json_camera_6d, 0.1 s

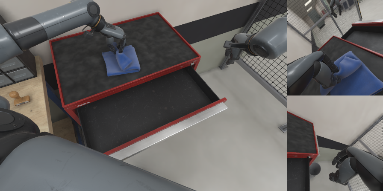R 331 -147 577, 4 42 91, 28 -88 39, 25, tips 17 26 124, 25 68 125, 6 67 125, -14 68 121. L -116 -209 700, 0 54 84, -96 23 -15, 5, tips 16 -29 124, 24 -51 125, 6 -50 126, -13 -48 121. Camera 1502, 0 -54 -84
{"right": {"position": [0.331, -0.147, 0.577], "rotation": [-0.959, -0.242, 0.149, 0.282, -0.877, 0.389], "gripper": 0.025, "thumb": [0.017, 0.026, 0.124], "index": [0.025, 0.068, 0.125], "middle": [0.006, 0.067, 0.125], "ring": [-0.014, 0.068, 0.121]}, "left": {"position": [-0.116, -0.209, 0.700], "rotation": [0.269, 0.812, -0.518, -0.963, 0.226, -0.147], "gripper": 0.005, "thumb": [0.016, -0.029, 0.124], "index": [0.024, -0.051, 0.125], "middle": [0.006, -0.050, 0.126], "ring": [-0.013, -0.048, 0.121]}}

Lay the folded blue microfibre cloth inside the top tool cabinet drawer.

{"right": {"position": [0.331, -0.147, 0.577], "rotation": [-0.959, -0.242, 0.150, 0.282, -0.877, 0.389], "gripper": 0.025, "thumb": [0.017, 0.026, 0.124], "index": [0.025, 0.068, 0.125], "middle": [0.006, 0.067, 0.125], "ring": [-0.015, 0.067, 0.122]}, "left": {"position": [-0.126, -0.198, 0.712], "rotation": [0.269, 0.812, -0.518, -0.963, 0.226, -0.147], "gripper": 0.000, "thumb": [0.018, -0.049, 0.118], "index": [0.023, -0.042, 0.121], "middle": [0.006, -0.042, 0.122], "ring": [-0.013, -0.048, 0.121]}}
